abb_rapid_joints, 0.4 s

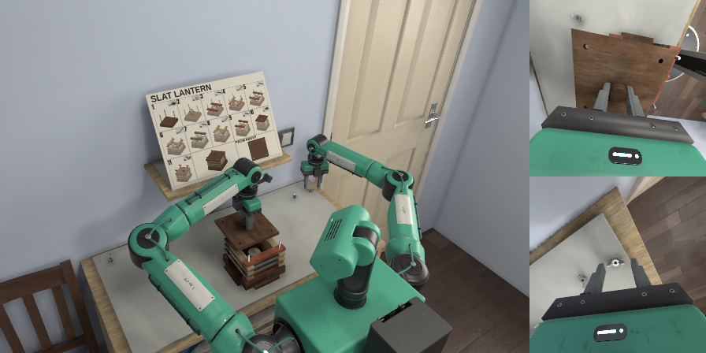R joints 99 46 -98 62 -84 91 -144, 726 -443 45, 0 0 -100, -35 -94 0, 48. L joints 110 20 -86 96 110 -99 -12, 527 13 187, -1 0 -100, -100 1 1, 29. Torso joints 532. Base. Camera -385 572 1139, 67 -46 -58, -54 -84 4
T_ROB_R: MoveAbsJ [98.9,45.8,-98.2,61.9,-83.7,91.1,-143.6], vmax, fine, tool0;
T_ROB_R: g_MoveTo 48.1;
T_ROB_L: MoveAbsJ [109.8,19.9,-85.7,96.0,109.9,-98.7,-12.3], vmax, fine, tool0;
T_ROB_L: g_MoveTo 28.8;
Set_torso [532.2];
Set_base [0.0,0.0,0.0];

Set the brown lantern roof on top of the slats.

T_ROB_R: MoveAbsJ [98.9,45.7,-98.2,62.1,-83.7,91.1,-143.2], vmax, fine, tool0;
T_ROB_L: MoveAbsJ [109.8,20.2,-85.6,96.2,109.9,-98.8,-12.4], vmax, fine, tool0;
T_ROB_L: g_MoveTo 0.4;
